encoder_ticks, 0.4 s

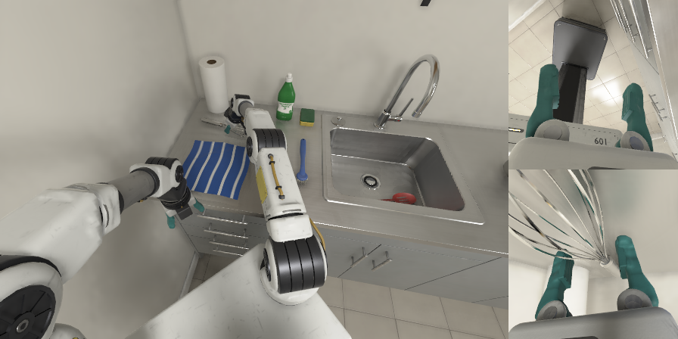R joints 26 73 11 38 2 43 -51, 685 -395 947, 48 1 -88, -36 92 -19, 48. L joints -38 12 2 117 -1 51 40, 338 -47 1043, 0 0 -100, 0 -100 0, 72. Torso joints 702. Camera 5 -45 1598, 51 -35 -79, -57 -82 0
2347,2882,2177,2483,2075,2532,1472,48,1620,2188,2067,3380,2042,2624,2498,72,702

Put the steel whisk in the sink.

2332,2951,2174,2382,2072,2560,1475,48,1620,2188,2067,3380,2042,2624,2498,72,702
